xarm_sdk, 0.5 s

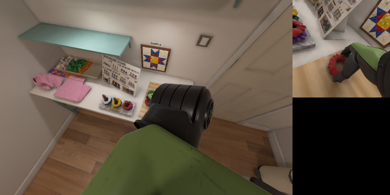R 286 -434 786, 9 11 -99, 76 -64 0, 79, tips 15 1 125, 24 95 126, 7 95 125, -10 41 58. Base. Head -58 60. Camera 85 -57 1613, 26 -42 -87, -85 -53 0
arm.set_servo_cartesian([285.7, -434.4, 786.3, -179.9, -8.0, 49.9])
arm.set_gripper_position(703)
arm.move_thumb(15.4, 0.6, 124.8)
arm.move_index(23.8, 95.3, 125.9)
arm.move_middle(6.5, 94.8, 125.5)
arm.move_ring(-9.9, 41.3, 58.3)
base.move(0.0, 0.0, 0.0)
head.move(-58.0, 60.1)

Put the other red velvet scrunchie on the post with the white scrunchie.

arm.set_servo_cartesian([286.2, -433.9, 822.1, -180.1, -6.8, 50.9])
arm.set_gripper_position(571)
arm.move_thumb(15.4, 11.1, 125.4)
arm.move_index(23.7, 91.2, 126.5)
arm.move_middle(6.5, 87.5, 125.4)
arm.move_ring(-9.9, 42.4, 56.3)
